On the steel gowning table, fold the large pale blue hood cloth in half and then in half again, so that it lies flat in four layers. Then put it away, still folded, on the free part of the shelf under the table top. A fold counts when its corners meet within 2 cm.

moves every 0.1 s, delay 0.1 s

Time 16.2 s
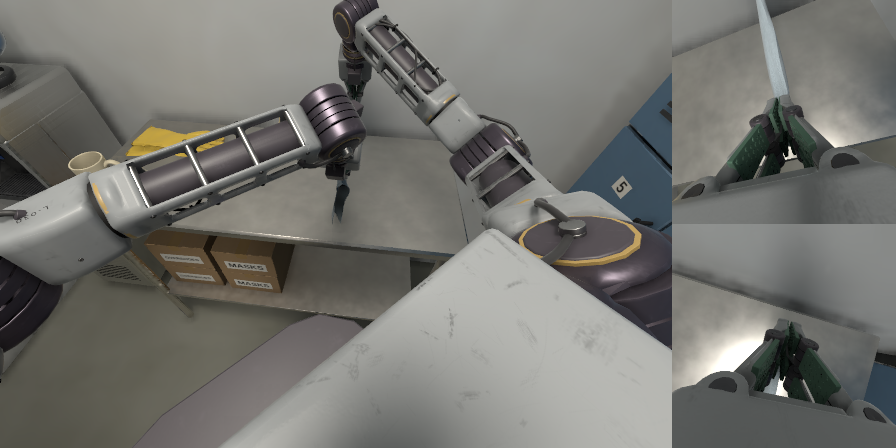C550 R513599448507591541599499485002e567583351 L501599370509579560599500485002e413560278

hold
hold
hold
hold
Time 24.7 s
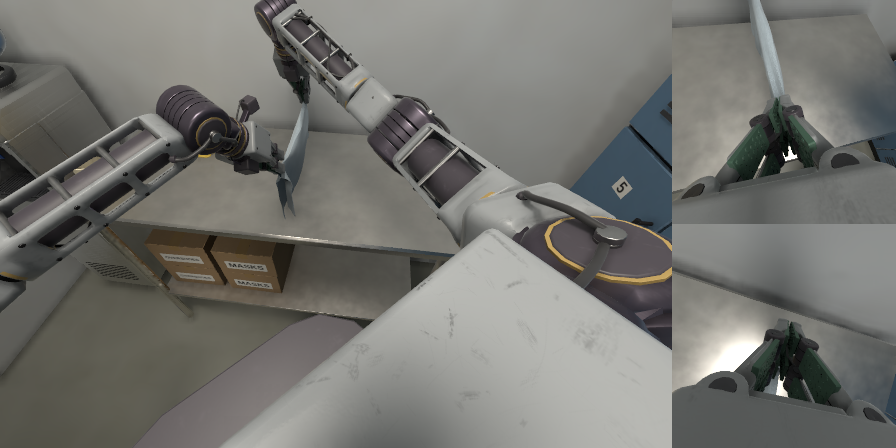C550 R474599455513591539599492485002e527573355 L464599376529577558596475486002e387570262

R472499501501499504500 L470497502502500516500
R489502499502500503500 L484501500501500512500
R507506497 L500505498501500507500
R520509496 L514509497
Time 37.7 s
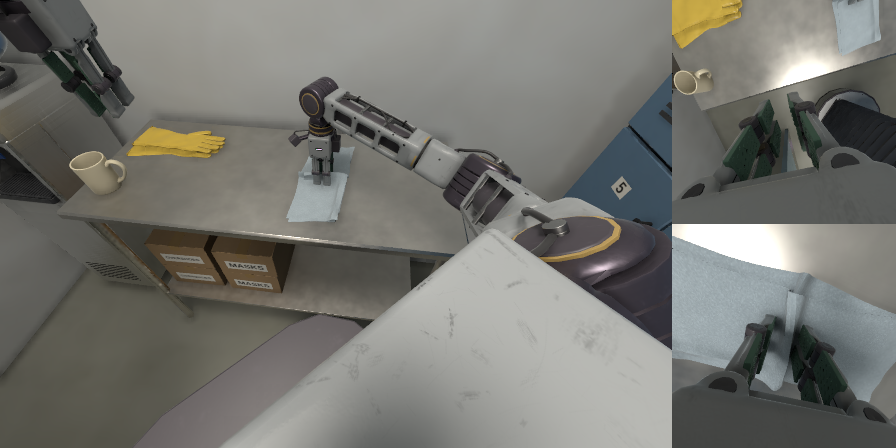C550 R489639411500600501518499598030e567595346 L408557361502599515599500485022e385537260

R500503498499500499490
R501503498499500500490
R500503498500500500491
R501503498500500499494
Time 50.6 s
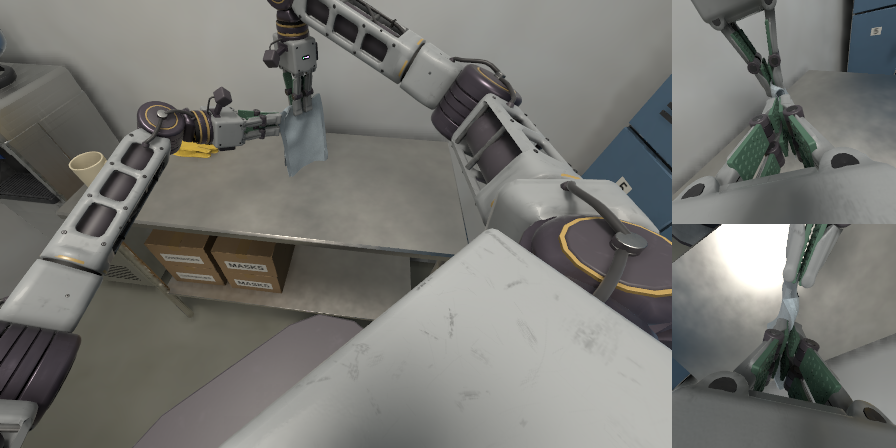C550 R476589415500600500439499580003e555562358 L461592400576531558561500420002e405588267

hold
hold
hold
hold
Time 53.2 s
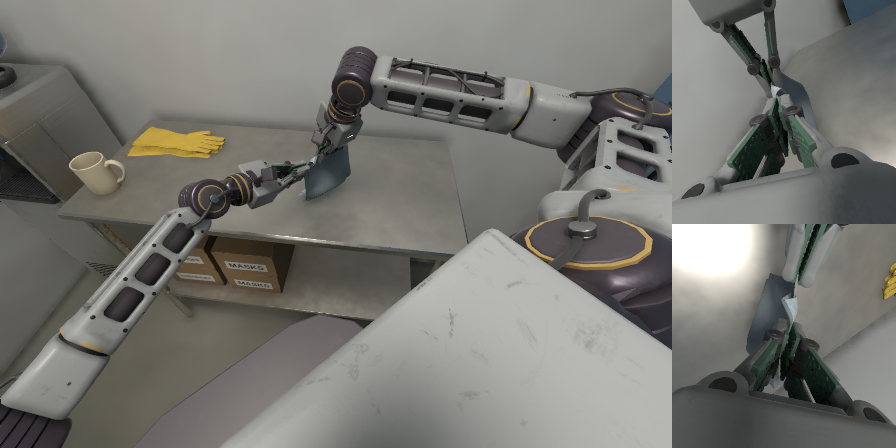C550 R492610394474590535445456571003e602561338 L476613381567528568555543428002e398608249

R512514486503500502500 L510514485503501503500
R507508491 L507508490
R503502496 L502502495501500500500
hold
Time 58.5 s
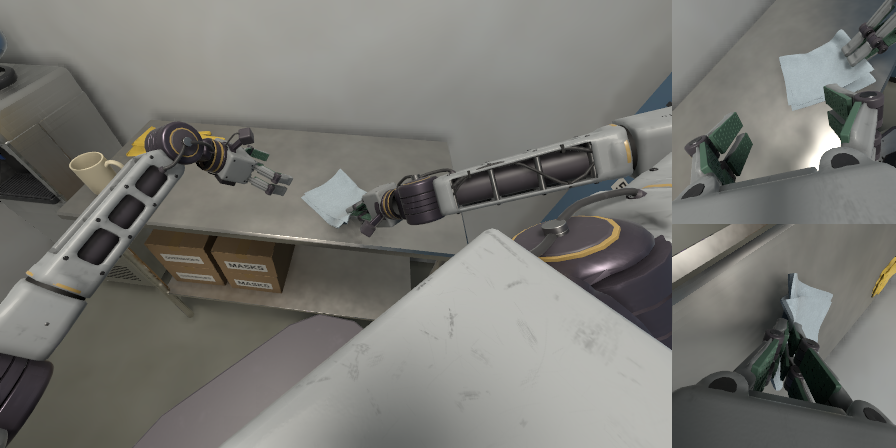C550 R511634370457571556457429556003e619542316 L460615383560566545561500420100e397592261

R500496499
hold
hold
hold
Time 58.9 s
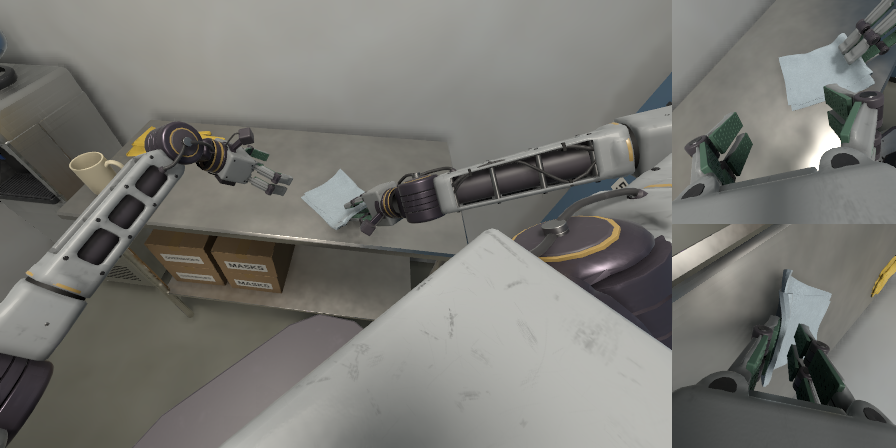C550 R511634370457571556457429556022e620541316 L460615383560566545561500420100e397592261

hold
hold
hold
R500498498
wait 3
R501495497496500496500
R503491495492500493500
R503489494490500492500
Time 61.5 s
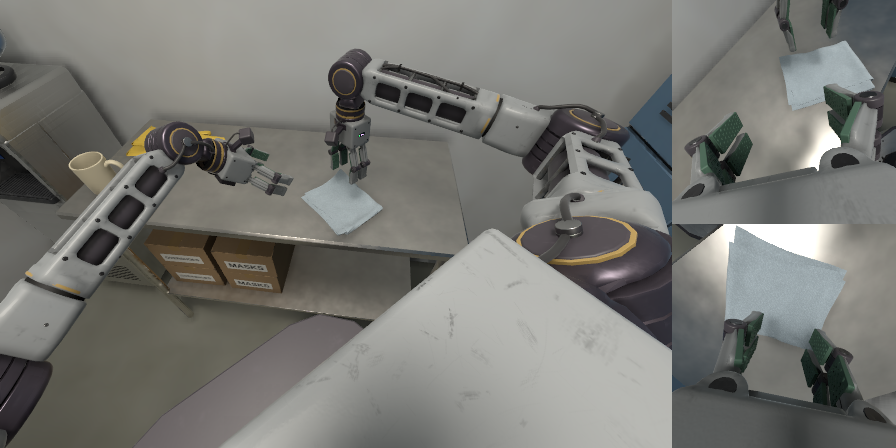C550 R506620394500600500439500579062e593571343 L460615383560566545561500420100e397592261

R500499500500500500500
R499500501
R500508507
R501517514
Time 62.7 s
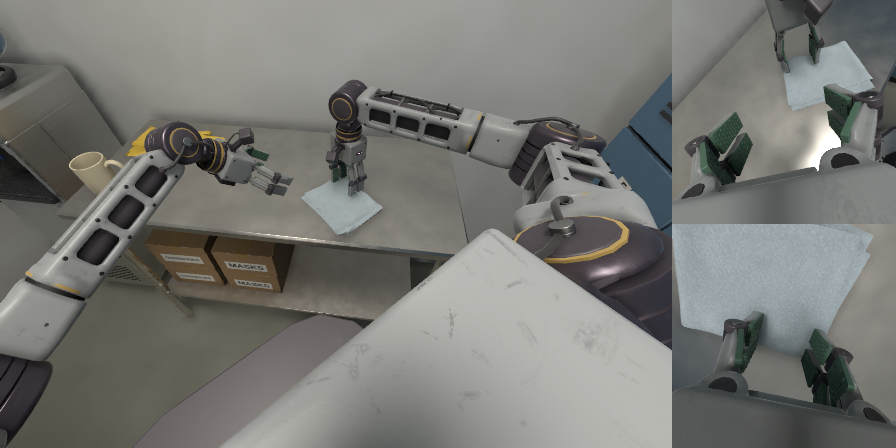C550 R506638401500600500439500579062e589577344 L460615383560566545561500420100e397592261

hold
hold
R500483498
R500470494
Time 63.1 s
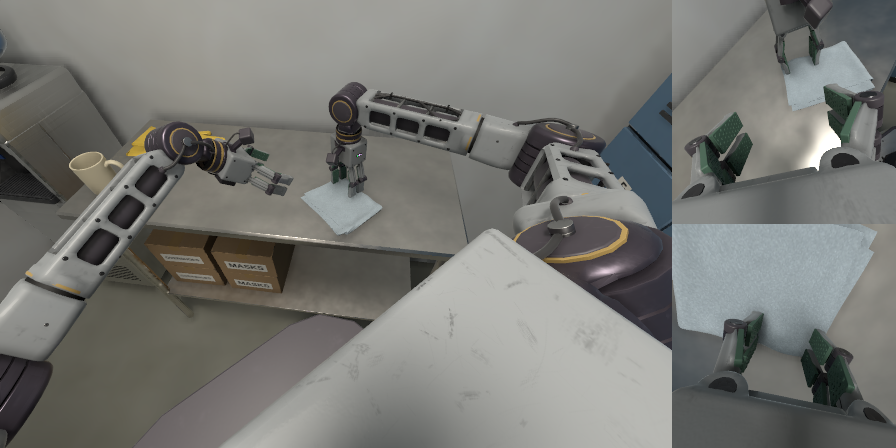C550 R506638400500600500439500579062e589577344 L460615383560566545561500420100e397592261

R501467481
R504472466
R505476456
R505481454
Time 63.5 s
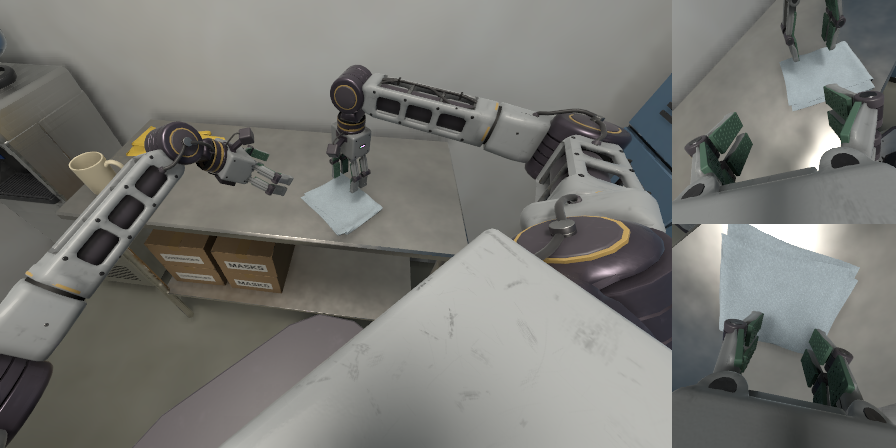C550 R506626391500600501439499579062e594572342 L460615383560566545561500420100e397592261

R504490469
R501495488
hold
hold
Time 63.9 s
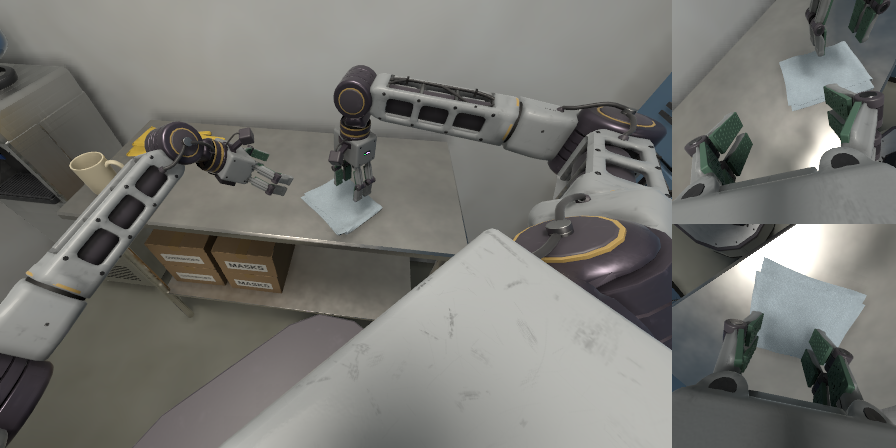C550 R507622381500600501439499579062e600567339 L460615383560566545561500420100e397592261

R501512491
R501523484499500500500
R501527484
R501523491
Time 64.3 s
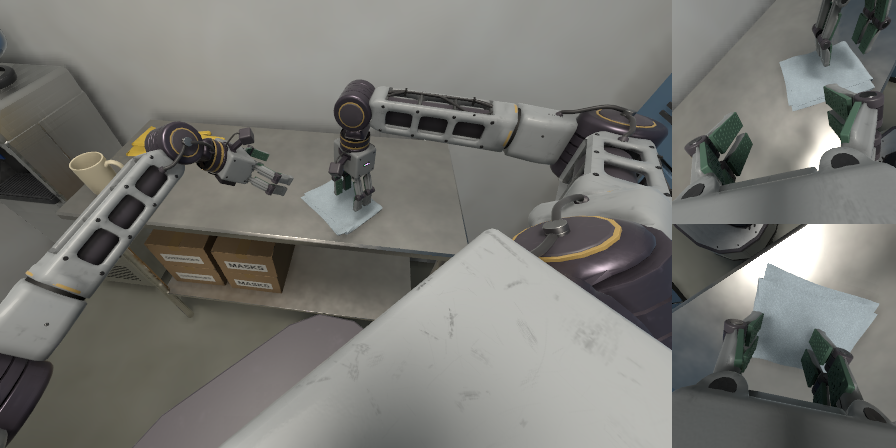C550 R507629377500600499439501579062e600568338 L460615383560566545561500420100e397592261

R500521495
R500517497
R500509499
R500502499
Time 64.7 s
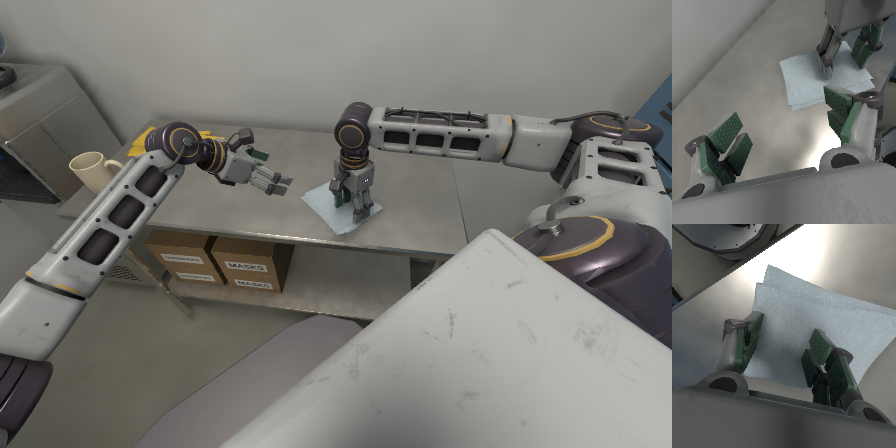C550 R508638375500600499439501579062e600570337 L460615383560566545561500420100e397592261

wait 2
R500499499
R500500499
R500501498
R500501498
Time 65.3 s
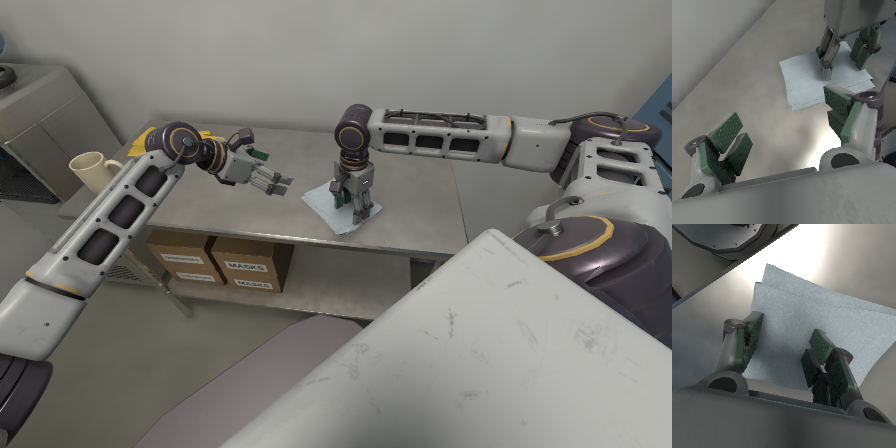C550 R508639376500600499439501579062e600570337 L460615383560566545561500420100e397592261

hold
R500499499
R500499499
R500499499
hold
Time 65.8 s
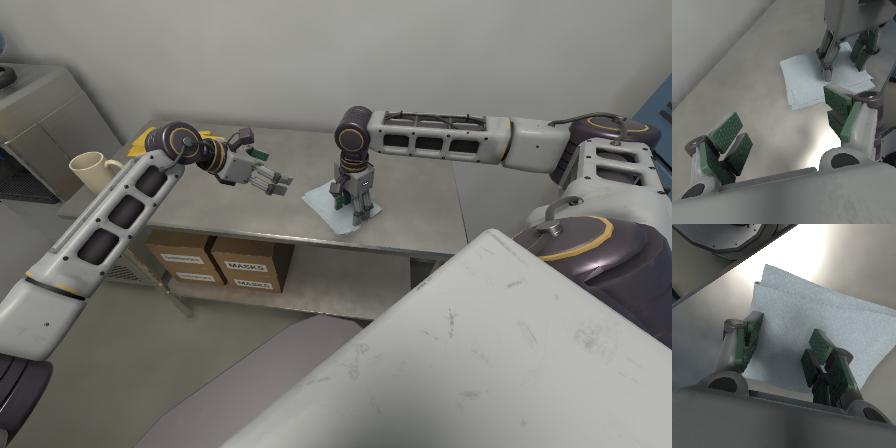C550 R508640375500600499439501579062e600570337 L460615383560566545561500420100e397592261

hold
R500499499
R500500499
hold
R500500499
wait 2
R500500499500500500490
R500500499500500500490
R500500498500500499490
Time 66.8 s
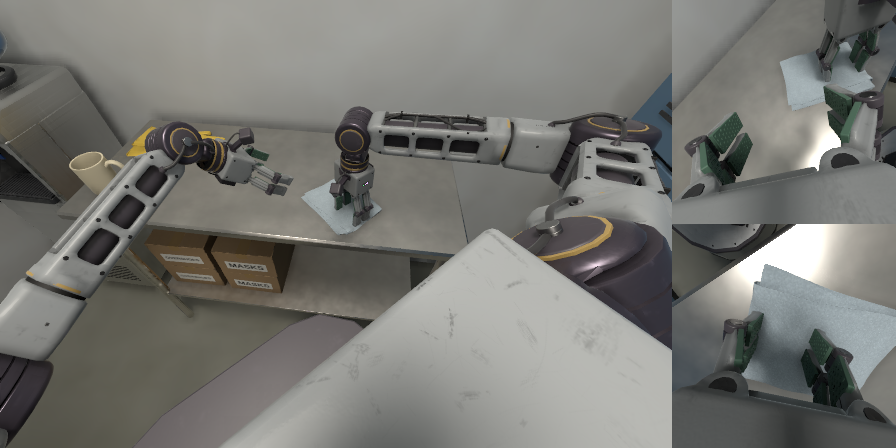C550 R507640376499600500439500579060e600570337 L460615383560566545561500420100e397592261

R501501498500500499490
R500501498499500500490
R501502498499500500490
R501502498499500499490
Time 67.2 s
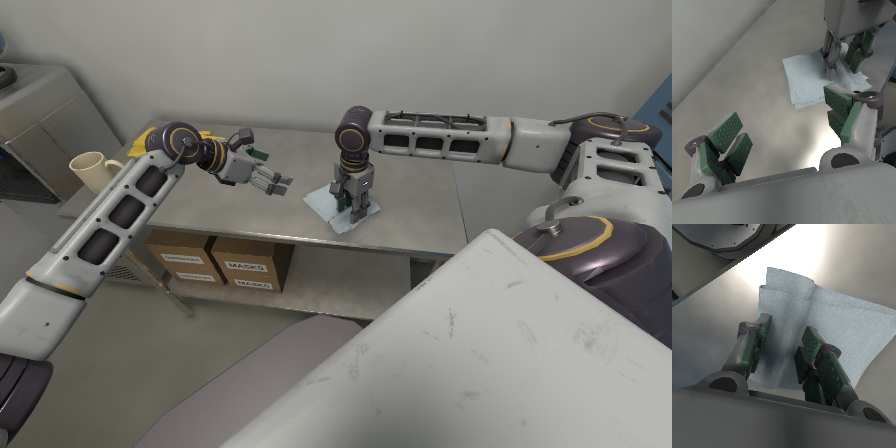C550 R507639376499600500439500579041e601570338 L460615383560566545561500420100e397592261

R501502498499500499490
R500502498500500499490
R500502498500500500490
R501502498499500500490
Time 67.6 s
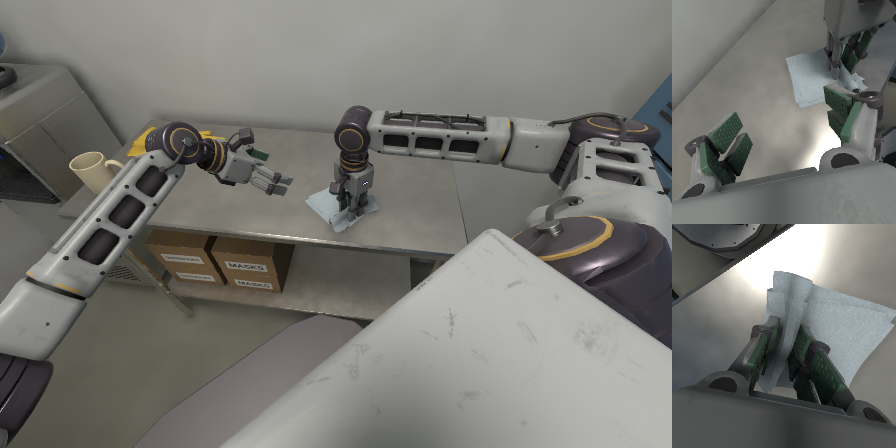C550 R507639376500600500439500579021e600570338 L460615383560566545561500420100e397592261

R501502498499500499492
R500502498500500499493
R500502498
hold
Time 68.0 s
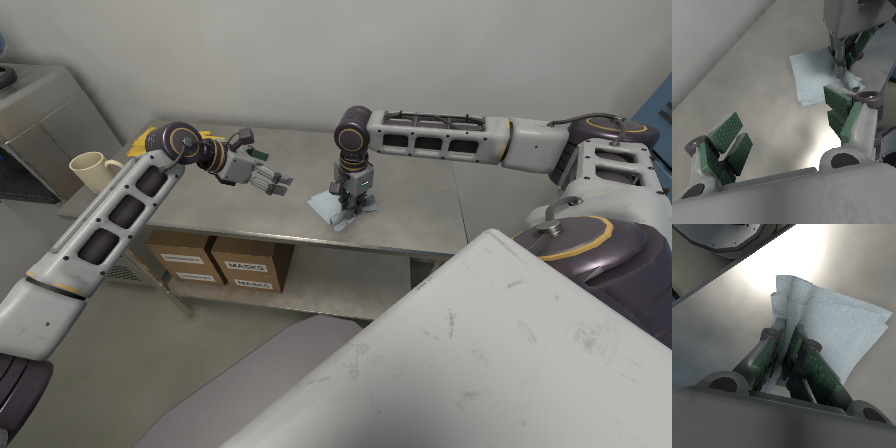C550 R507639376500600500439500579008e600570338 L460615383560566545561500420100e397592261

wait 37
R500483499 L492487493
R499464499 L485476487
R498452500 L481470484
R499451500 L482472484500500500460
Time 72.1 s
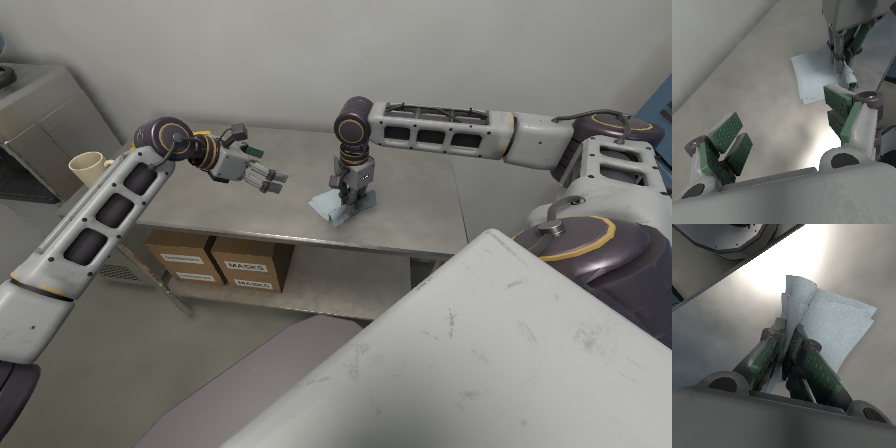C550 R507633375500600499439501579008e600569337 L457610381559566546561500421100e394590259

R499452500500500500500 L482473486499498500460
R498455498500501500500 L483476489497497501460
R493464490500505500500 L483478490495495502460
R488474481500510500500 L483480491493493503461
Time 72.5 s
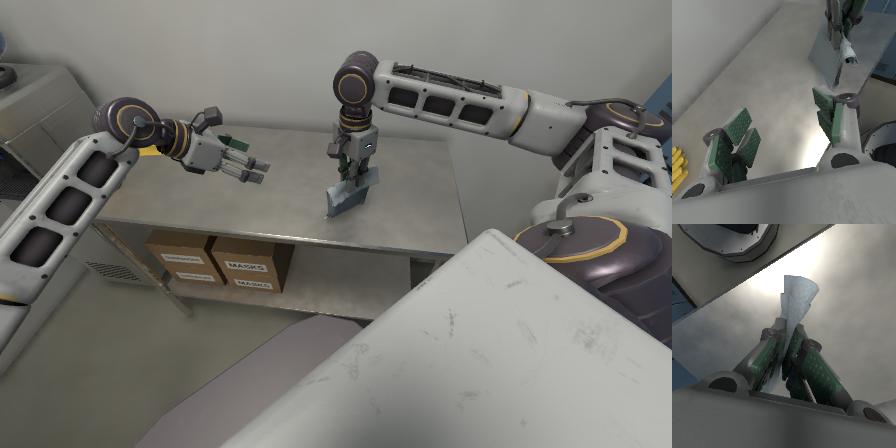C550 R507613376500600500440500580008e600566339 L449599376558568546563500422070e387587256

R484486471500514500500 L482481492493492504500
R482495466500517499500 L482481493493491505500
R481500464500518499500 L483481492493491505500
R480500463500519500500 L483481492492492504500
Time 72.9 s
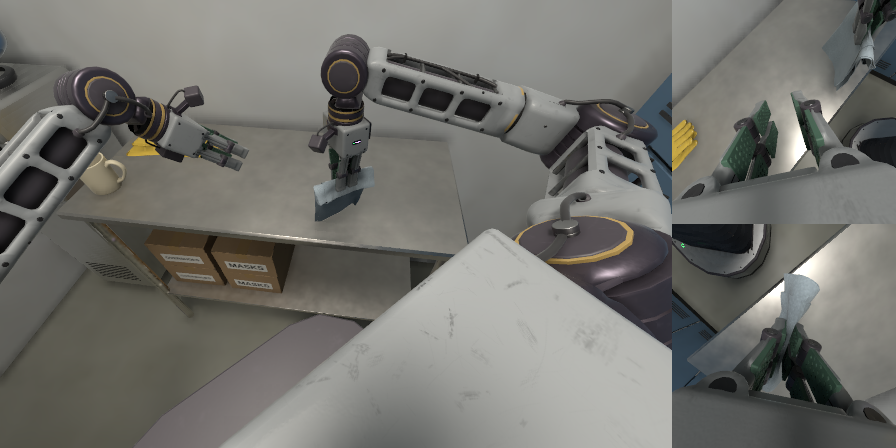C550 R501606365500600500456500590007e597568341 L442592373548575545572496431031e383579256

R480500463500519500500 L483482492492492504500
R480500463500518500500e478511510 L483481493493491504500
R480500464500518500500e477513510 L482481493493491504500
R481501466500519500500 L482481492493491504500
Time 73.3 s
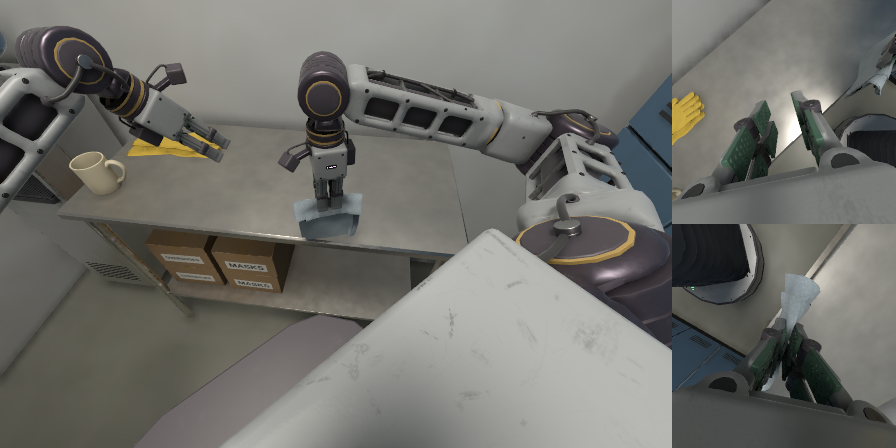C550 R492607350500600500483500598007e590573345 L435584370538583542580493441031e381571257

R484506469500519500500 L483481492493492504500
R486513473500517500500e483509505 L483481492493492504500
R489526477503511500500e487506503 L483481492493491504500
R491538481507505499500e489511501 L483481492492491505500
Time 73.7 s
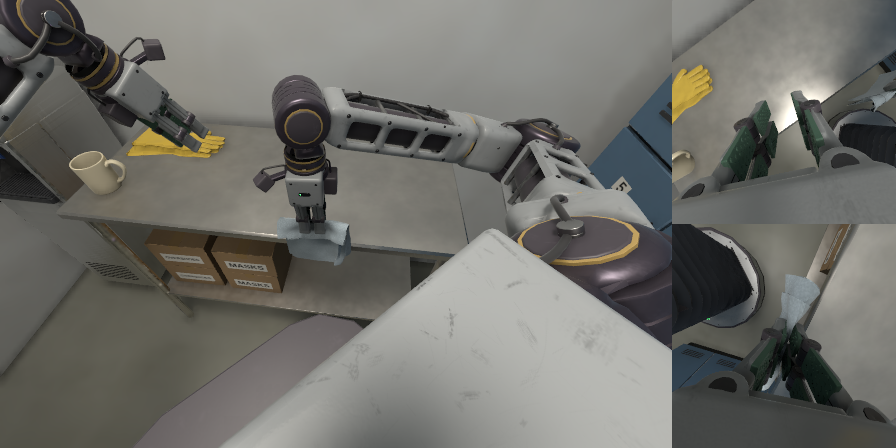C550 R485610337500600500510500600007e581578348 L427576368527589537588493452031e380563258

R495547487508501499500 L483481492492492505500
R498551494508500499500 L482481492493492504500
R501553498508500499500 L482482492493491504500e506485506
R501552498508500499500 L483481492493491504500
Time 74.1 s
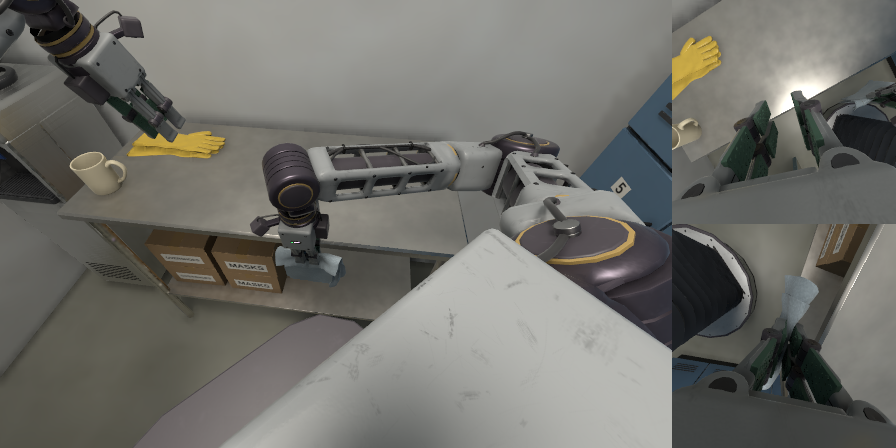C550 R482630332502599511514489598007e578584347 L419569365517594530593494465031e381555259

R501552497508499500500 L483480492493491505500
R501552497508499500500 L482481492493491505500
R501553498508500499500 L483481492493491504500
R501549498508500499500 L484482492493492504500
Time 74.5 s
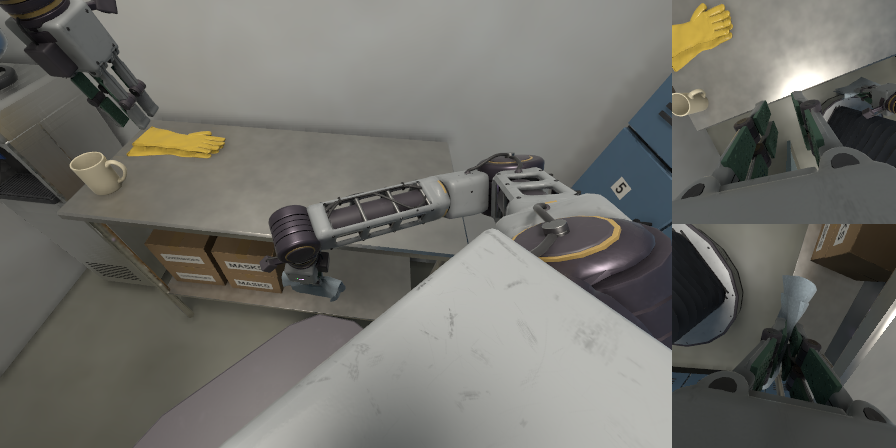C550 R482653332503598522514478597007e577593344 L412562362507597521598497478031e384547261

R500530498505499500500 L490488494e506484503
R501509499e497502500
R500499500e498497503 L499498498
R500498500501500500500 L500498498500500500500
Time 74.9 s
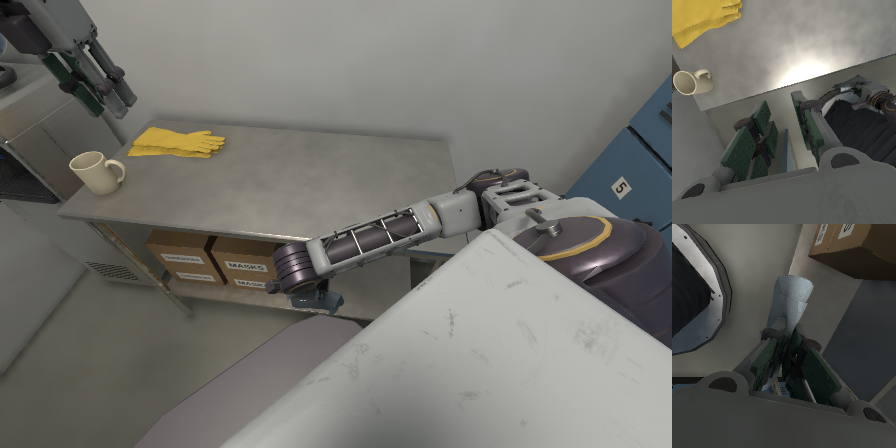C550 R482667331504596528514471595007e575598342 L408557360503599515599500485031e385541262

hold
hold
hold
hold
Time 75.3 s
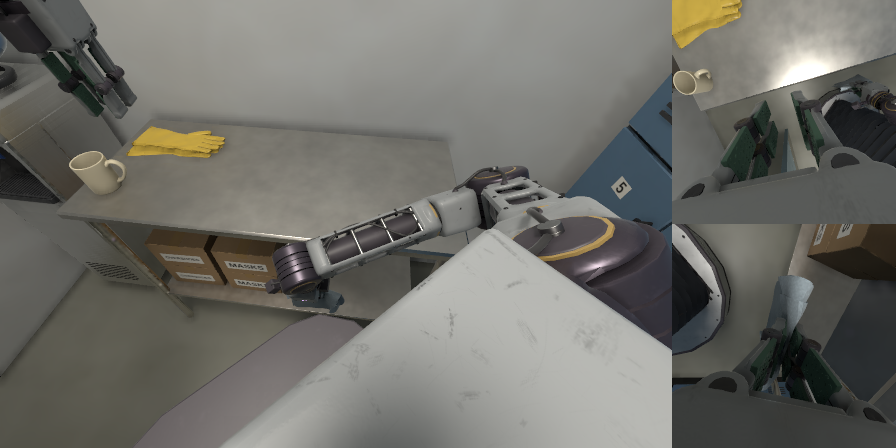C550 R482667331504596529514471595007e575597342 L408557361503599515599500485031e386541262

L499499498
L499500498
hold
hold
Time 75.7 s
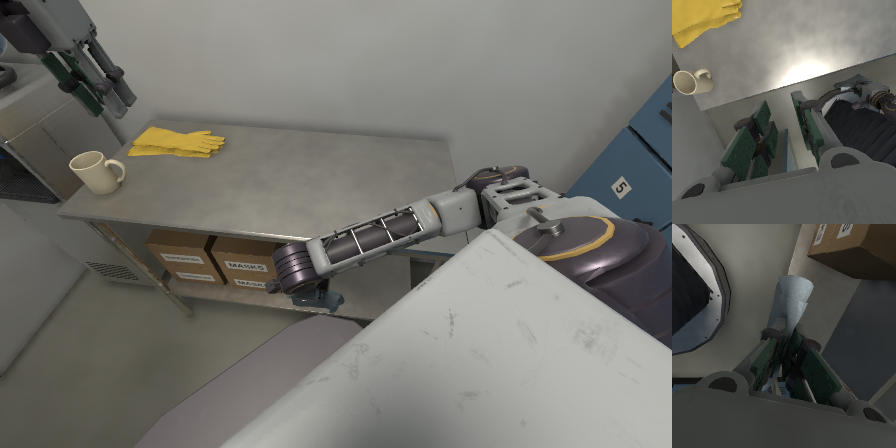C550 R482667331504596529514471595007e575597342 L407557361503599515599500485031e386541262

hold
Re500504497
Re503510492
Re504515488
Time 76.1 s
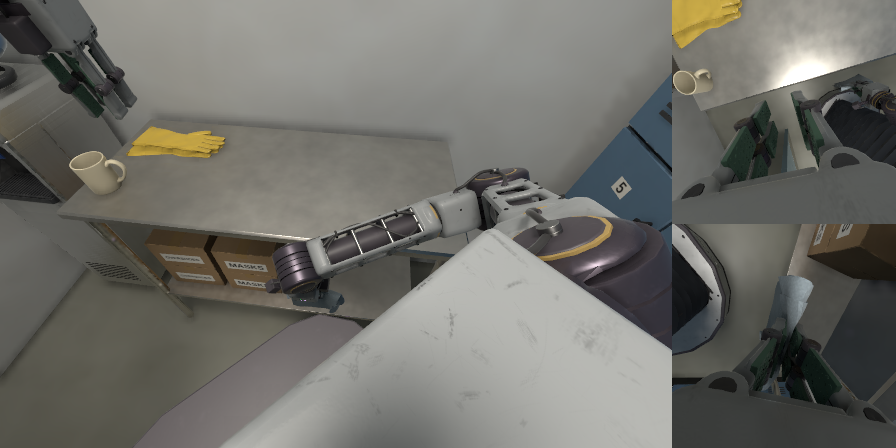C550 R482667331504596529514471595007e575598341 L408557360503599515599500485031e386541262

Re504516487
Re503516487
Re503516486
R500499498e503517485
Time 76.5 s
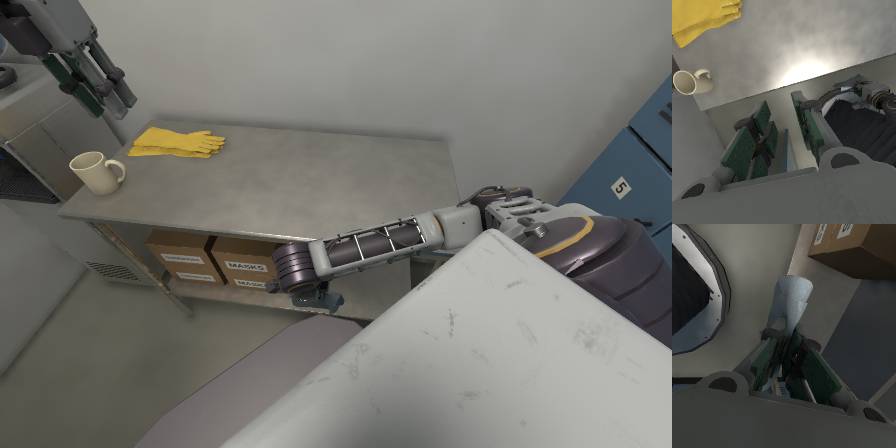C550 R482667332504596529514471595007e578604336 L407557361503599515599500485031e385541262

Re502517484
Re502517483
Re501517482
Re501517482
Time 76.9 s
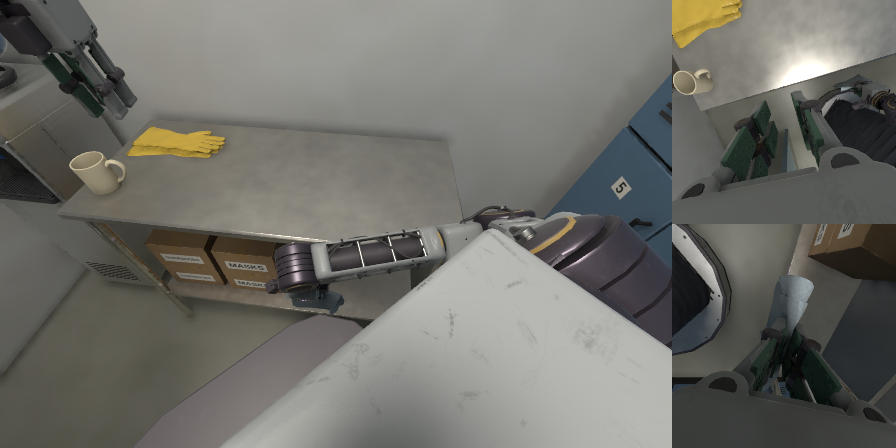C550 R482667331504596529514471595007e579611329 L408557361503599515599500485031e386541262

Re500517481
Re499516480
R499498498500500500500e498516480
Re498516479
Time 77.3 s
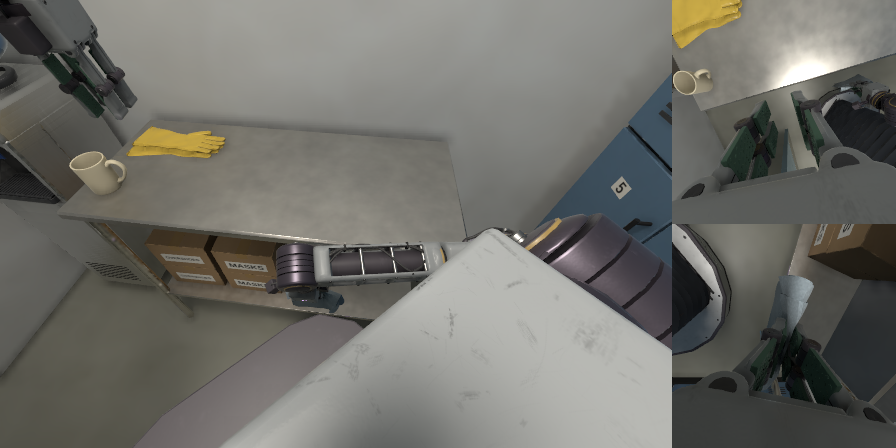C550 R482667332504596529514471595007e580618321 L408557361503599515599499485031e386541262

Re497517478
Re497516477
Re496516476
R499499498e495515475
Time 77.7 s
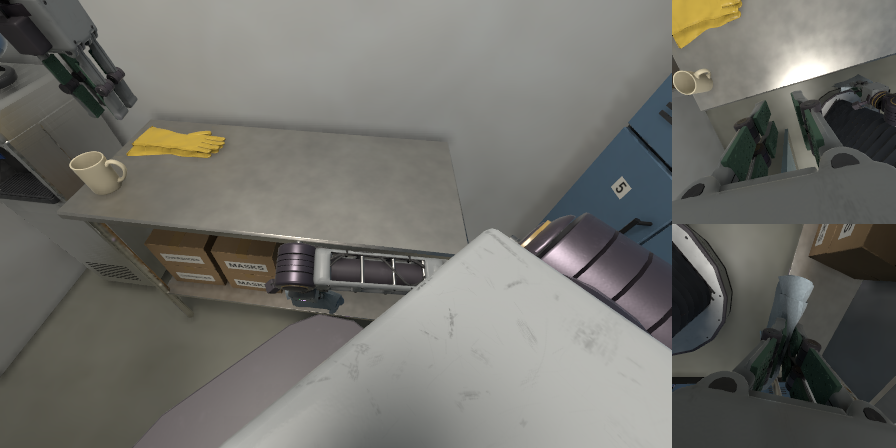C550 R482667332504596529514471595007e579625311 L407557361503599515599499485031e386541262

Re494514475
Re493513475
Re492513474
Re492513473
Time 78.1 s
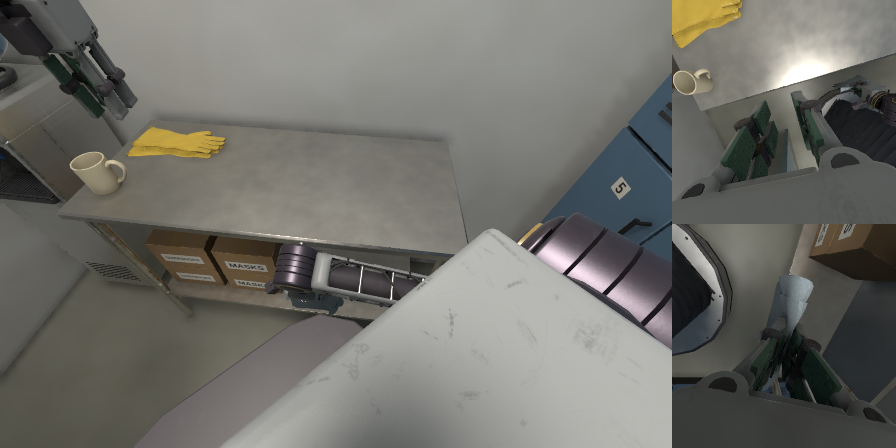C550 R482667332504596529514471595007e577631300 L408558361503599515599500485031e386541262

Re491512473
Re492508481
hold
hold
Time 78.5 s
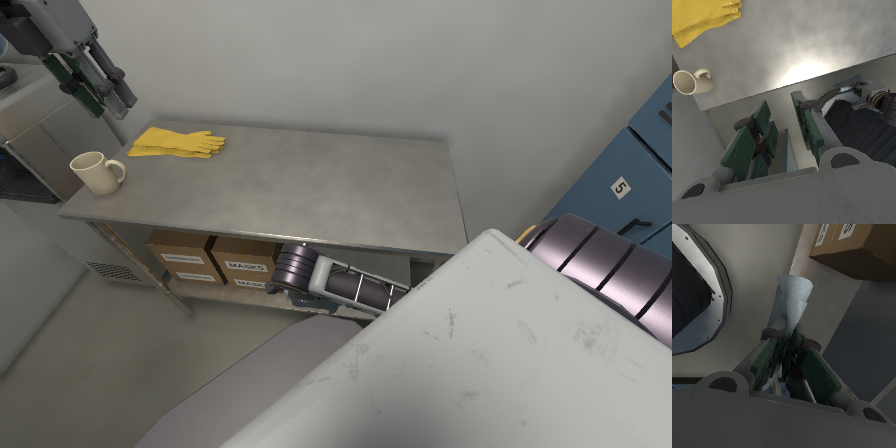C550 R482667332504596529514471595007e574635290 L407557361503599515599499485031e386541262

hold
R500500499 L500500498
R500503499e498505500 L500503498e502505502
R500507499e498511500 L500507498e503510502
R500512499e498516501 L500512499e503514502
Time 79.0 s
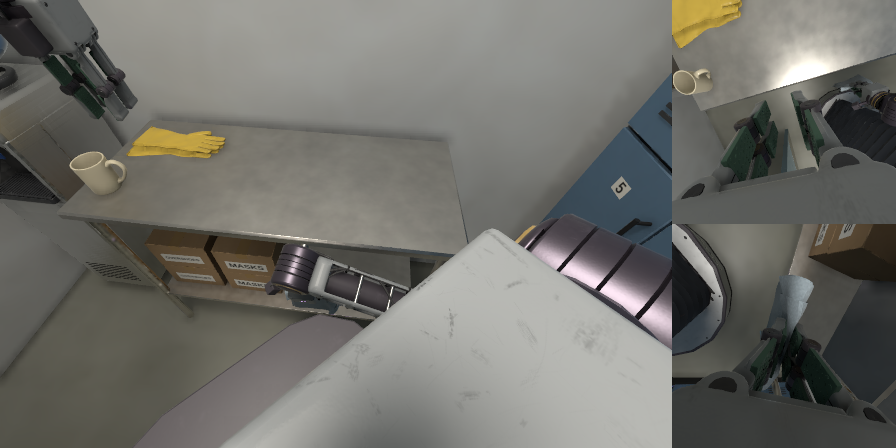C550 R482667332504596529514470595007e574635289 L407558361503599515599500485031e385541262

R500516499e499519501 L500516499e502517502
R500520499e499520501 L500520498e501521501
R500524499e500521500 L500524498e500523501
R500522499e499521500 L500523498e501523501
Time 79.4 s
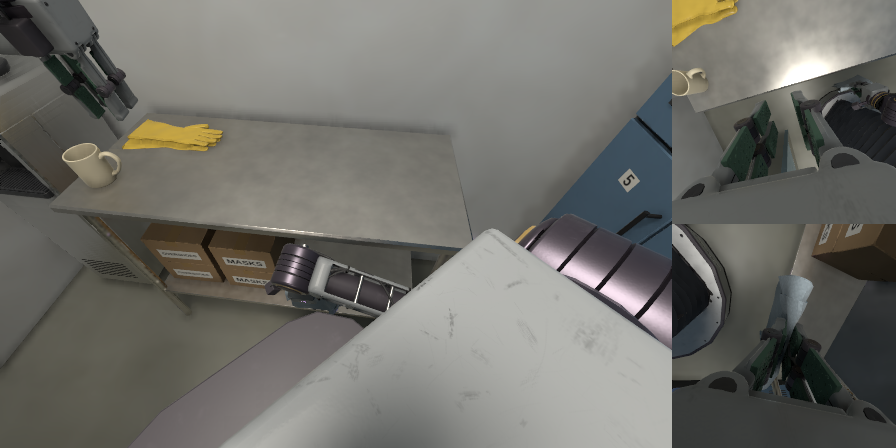C550 R482668332504596529514471595007e574635289 L407558361503599515599500485031e385541262

R500521499e499521500 L500521498e501522501
R500517499e499521501 L500517498e502520502
R500518499e499521501 L500518499e502520502
R500519500e499521501 L501519499e502520502
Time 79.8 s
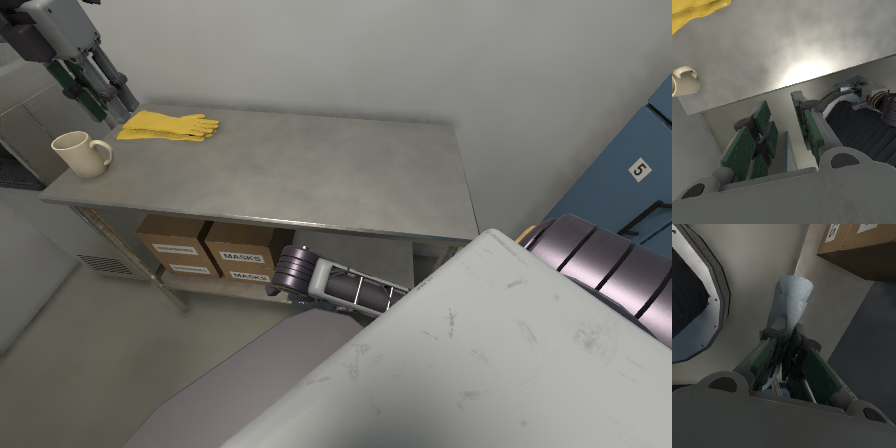C550 R482669332505596529514471595007e574635289 L407559361503599515599499485031e385542262

R500519500e499521501 L500519499e502520502
R500519499e499521501 L500519498e502521501
R500518499e499521501 L500518498e502520501
R500519499e499521500 L500520498e501521501
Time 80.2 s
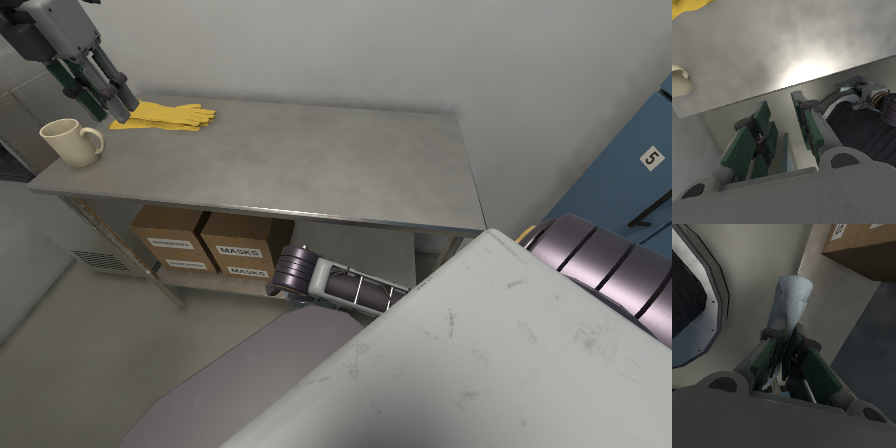C550 R482669332504596529514471595007e574635289 L407559361503599515599500485031e385542262

R500519499e499521500 L500519499e502520501
R500519499e499521500 L500518499e502520502
R500518499e499521501 L500517498e502520502
R500519499e499521501 L500519498e501521501
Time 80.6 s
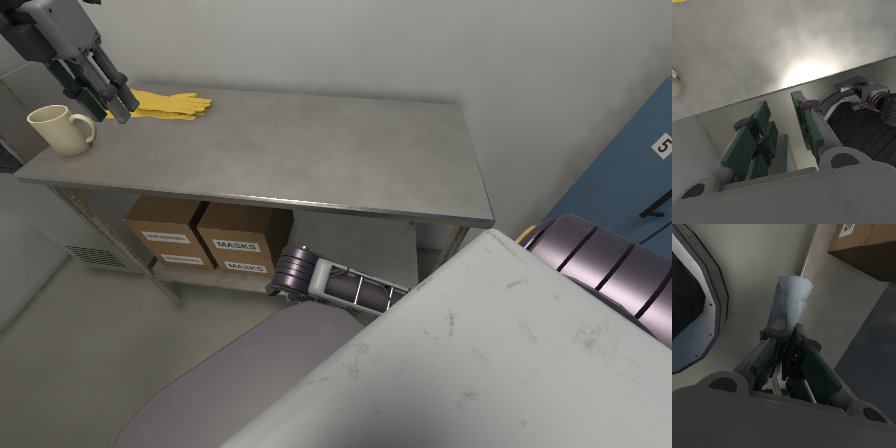C550 R482669332504596529514470595007e574635289 L407559361503599515599500485031e385542262

R500518499e499521501 L500519498e502521501
R500518500e499521500 L500519499e502521502
R500519500e499521500 L501519499e502521502
R500520499e499521500 L500519499e501520501
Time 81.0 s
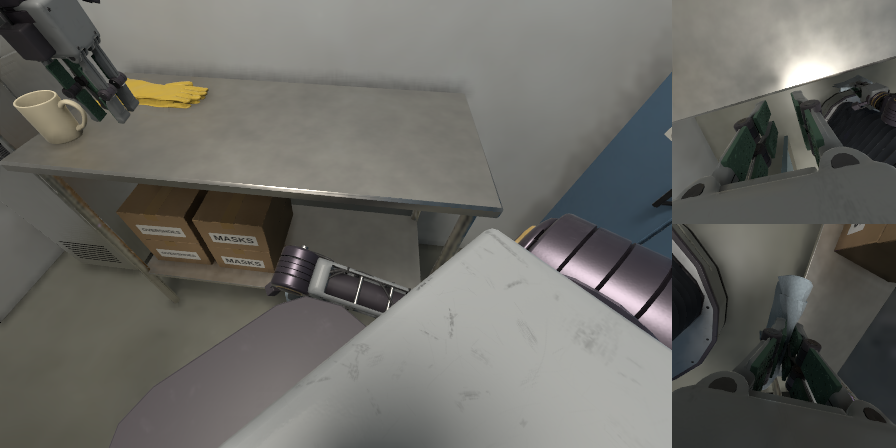C550 R482669332504596529514470594007e574635289 L407559361503599515599500485031e385542262

R500519499e499521501 L500518498e501520501
R500518499e499521501 L500518498e501520501
R500518499e499521501 L500519499e502521501
R500518500e499521501 L500519499e502520502
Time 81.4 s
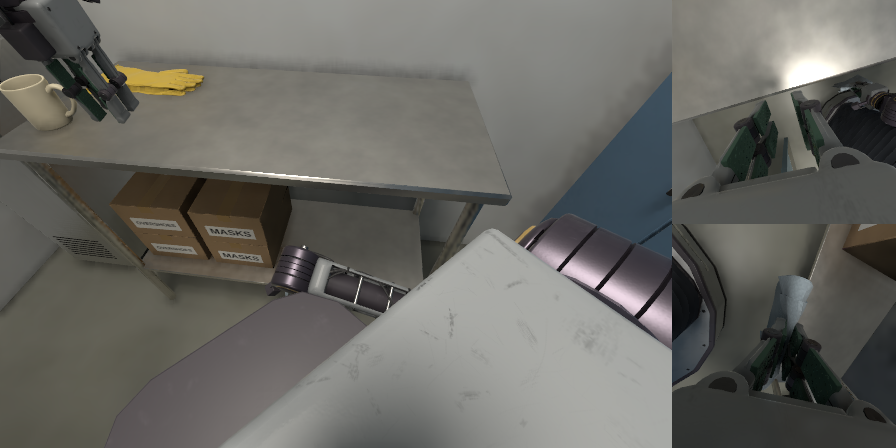C550 R482669332504596529514470595007e574635289 L407559361503599515599500485031e385542262

R500519500e499521500 L500519499e502521501
R500517499e499521500 L500517498e502520501
R500514499e498521501 L500514498e503518502
R500509500e498517502 L500509499e503513502
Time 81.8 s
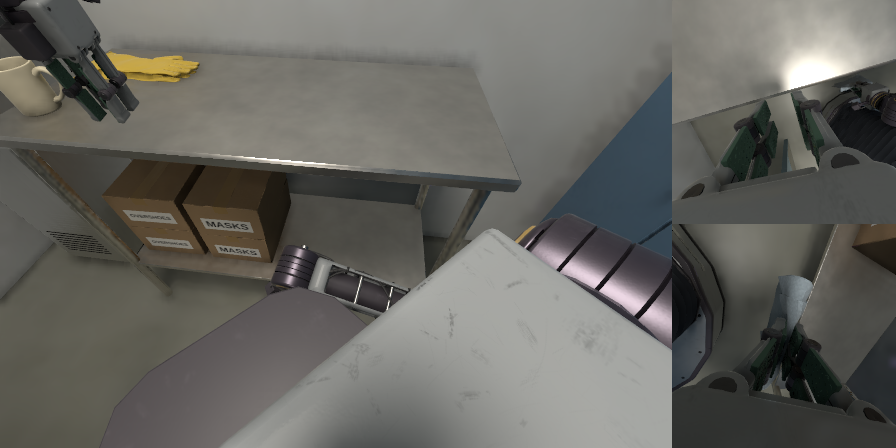C550 R482668332504596529514471595007e574635289 L407559361503599515599499485031e385542262

R500505500e499509501 L500505499e503507502
R500501499e499502500
Re499500500
hold
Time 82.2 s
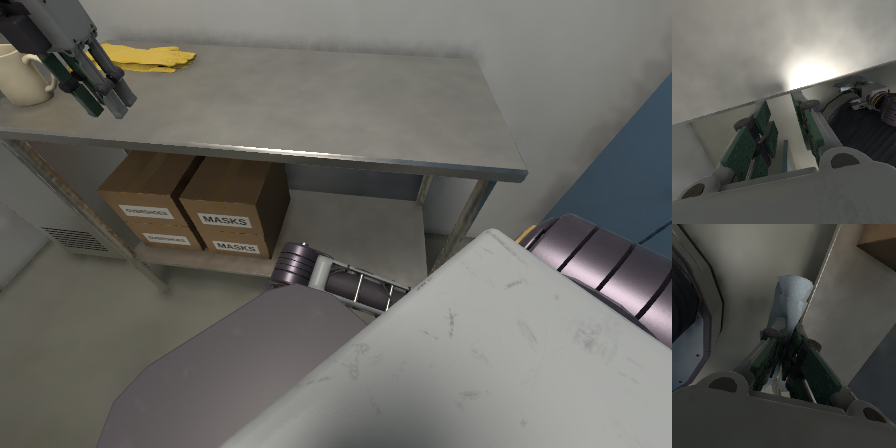C550 R482667332504596529514470594007e574635290 L407557361503599515599500485031e386541262

hold
hold
hold
hold
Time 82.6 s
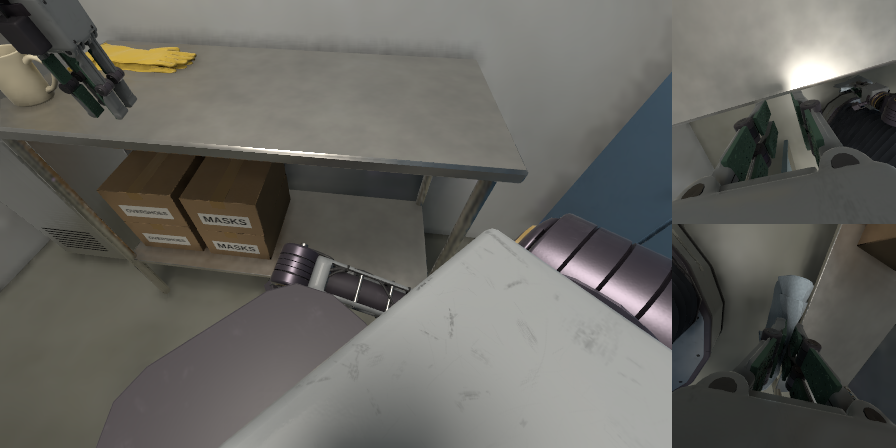C550 R482667332505596529514471595007e574635290 L407557361503599515599500485031e386541262

hold
hold
hold
hold
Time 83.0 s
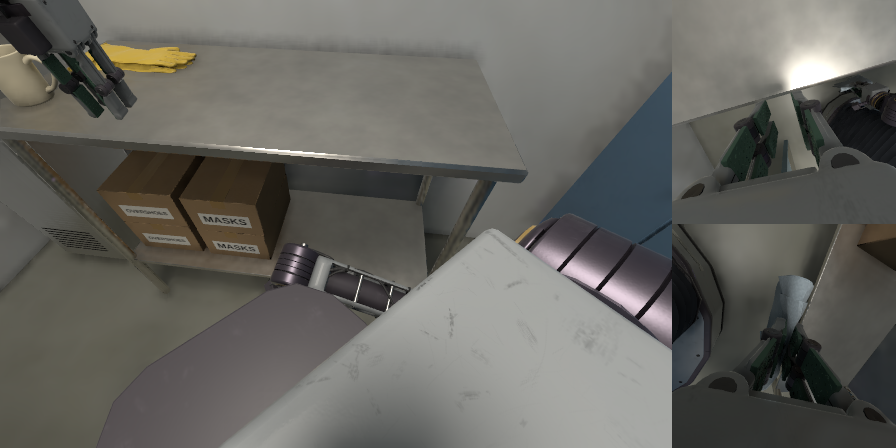C550 R482667332505596529514470595007e574635290 L407557361503599515599500485031e386541262

hold
hold
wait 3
R503501521506499500500
R505503543511499499500
